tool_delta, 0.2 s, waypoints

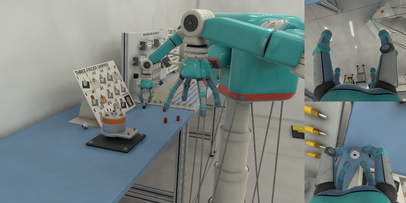R -23 496 1848, 0 100 0, -73 0 -68, 43, tips 0 -28 123, 28 0 123, 0 28 123, -29 0 123. L 117 232 827, 0 100 0, -22 0 97, 126, tips 0 73 123, 73 0 123, 0 -73 123, -73 0 123. Base. Camera 536, 1 26 96, 100 -3 0

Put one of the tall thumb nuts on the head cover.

R500500512500500500501t500500501i500500500m500500500r500500500 L500500500500500500500 B500500500
